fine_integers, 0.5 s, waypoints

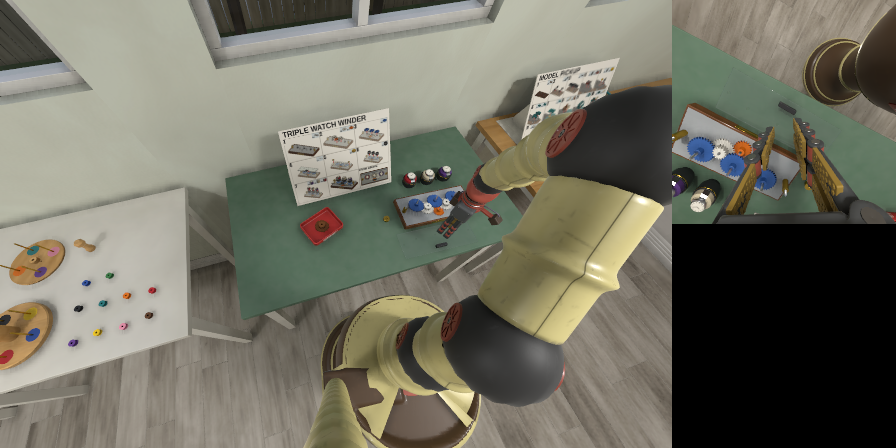R 400 -241 113, 1 0 -100, -65 76 0, 30. Base. Camera 40 182 887, 47 -4 -88, -9 -100 0
40010,-24144,11266,-10944,29359,2,3049,0,0,0

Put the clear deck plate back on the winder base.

38021,-24934,9855,-16471,26687,-7,3050,1,-3,1
